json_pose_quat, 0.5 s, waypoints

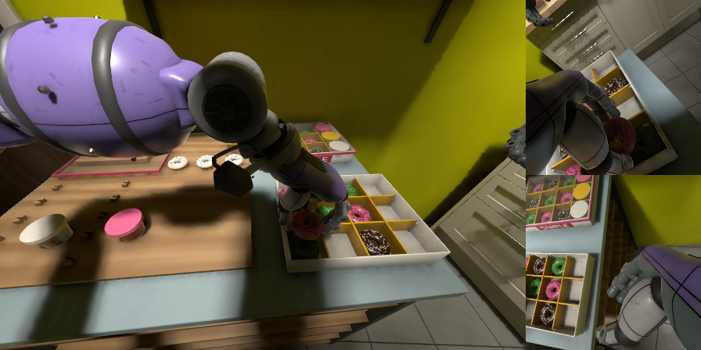R 411 -440 181, -41 68 -61, 81 -4 -59, 39, tips 15 20 124, 21 74 125, 4 74 125, -12 75 122. L 384 -92 75, -1 0 -100, 1 100 0, 49, tips 15 -14 124, 24 -78 125, 6 -80 125, -10 -42 59. Base. Camera 221 -6 323, 76 -5 -65, -7 -100 0
{"right": {"position": [0.411, -0.440, 0.181], "rotation": [0.439, -0.718, -0.538, -0.043], "gripper": 0.039, "thumb": [0.015, 0.020, 0.124], "index": [0.021, 0.074, 0.125], "middle": [0.004, 0.074, 0.125], "ring": [-0.012, 0.075, 0.122]}, "left": {"position": [0.384, -0.092, 0.075], "rotation": [0.004, -0.005, -1.000, -0.002], "gripper": 0.049, "thumb": [0.015, -0.014, 0.124], "index": [0.024, -0.078, 0.125], "middle": [0.006, -0.080, 0.125], "ring": [-0.010, -0.042, 0.059]}, "base": [0.000, 0.000, 0.000]}

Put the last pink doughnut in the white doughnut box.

{"right": {"thumb": [0.015, 0.020, 0.125]}, "left": {"position": [0.373, -0.148, 0.067], "rotation": [0.003, -0.005, -1.000, 0.000], "gripper": 0.035, "thumb": [0.015, -0.020, 0.124], "index": [0.024, -0.076, 0.125], "middle": [0.006, -0.076, 0.125], "ring": [-0.010, -0.041, 0.060]}}
